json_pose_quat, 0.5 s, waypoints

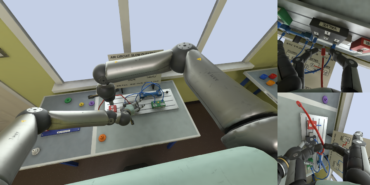R 565 92 287, 52 11 -85, 83 18 53, 0, tips 0 -11 130, 23 87 141, 0 7 132, -23 82 143. L 569 -25 119, 71 -19 -67, 0 96 -28, 29, tips 0 24 145, 23 -102 129, 0 -22 147, -23 -102 129. Base. Camera 131 -12 839, 61 -11 -79, -18 -98 0
{"right": {"position": [0.565, 0.092, 0.287], "rotation": [0.174, 0.605, 0.747, 0.212], "gripper": 0.000, "thumb": [0.000, -0.011, 0.130], "index": [0.023, 0.087, 0.141], "middle": [0.000, 0.007, 0.132], "ring": [-0.023, 0.082, 0.143]}, "left": {"position": [0.569, -0.025, 0.119], "rotation": [0.382, -0.057, 0.913, -0.130], "gripper": 0.029, "thumb": [0.000, 0.024, 0.145], "index": [0.023, -0.102, 0.129], "middle": [0.000, -0.022, 0.147], "ring": [-0.023, -0.102, 0.129]}, "base": [0.000, 0.000, 0.000]}

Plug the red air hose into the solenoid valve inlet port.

{"right": {"thumb": [0.000, -0.007, 0.127], "index": [0.023, 0.091, 0.138], "middle": [0.000, 0.000, 0.127]}, "left": {"position": [0.591, -0.025, 0.121], "rotation": [0.381, -0.058, 0.913, -0.133], "middle": [0.000, -0.022, 0.146], "ring": [-0.023, -0.103, 0.129]}}
